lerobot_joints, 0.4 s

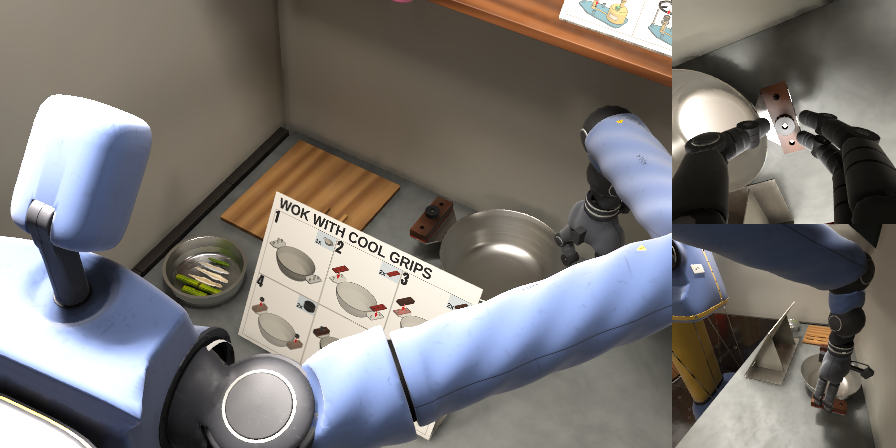R joints 107 49 -126 89 -68 11 -111, 815 -466 124, 0 0 -100, -50 -87 0, 36, tips 0 -30 176, 15 29 178, -15 28 179. Torso joints 717. Base. Camera -450 -597 1549, 61 31 -73, 44 -90 -1
{"j1.pos": 107.3, "j2.pos": 49.3, "j3.pos": -125.7, "j4.pos": 89.4, "j5.pos": -67.6, "j6.pos": 11.0, "j7.pos": -111.1, "grip.pos": 24, "thumb_x.pos": 0.0, "thumb_y.pos": -29.8, "thumb_z.pos": 176.3, "index_x.pos": 15.2, "index_y.pos": 28.5, "index_z.pos": 177.8, "middle_x.pos": -15.2, "middle_y.pos": 28.5, "middle_z.pos": 178.5, "t1.pos": 716.7, "forward.pos": 0.0, "left.pos": 0.0, "turn_left.pos": 0.0}

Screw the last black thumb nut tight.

{"j1.pos": 107.3, "j2.pos": 49.2, "j3.pos": -125.8, "j4.pos": 89.4, "j5.pos": -67.4, "j6.pos": 11.1, "j7.pos": -112.6, "grip.pos": 24, "thumb_x.pos": 0.0, "thumb_y.pos": -29.8, "thumb_z.pos": 176.3, "index_x.pos": 15.2, "index_y.pos": 29.3, "index_z.pos": 178.2, "middle_x.pos": -15.2, "middle_y.pos": 28.6, "middle_z.pos": 178.5, "t1.pos": 716.7, "forward.pos": 0.1, "left.pos": 0.1, "turn_left.pos": 0.0}
